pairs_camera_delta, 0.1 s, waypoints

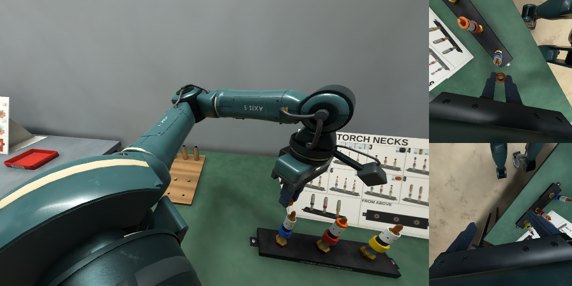R 326 155 30, 0 85 53, -64 -40 65, 110. L 169 124 334, 0 85 53, -87 26 -42, 20. Base. Head 50 32. Camera 488, 0 -85 -53

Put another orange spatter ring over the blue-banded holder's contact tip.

R: position x=+0 y=+0 z=+0 | L: position x=+19 y=+14 z=-1 rotation rx=-0.1 ry=+0.1 rz=+0.0 grip=-11 | base forward=+1 left=+0 turn_left=+0.0 | head pan=-0.9 tilt=+0.0
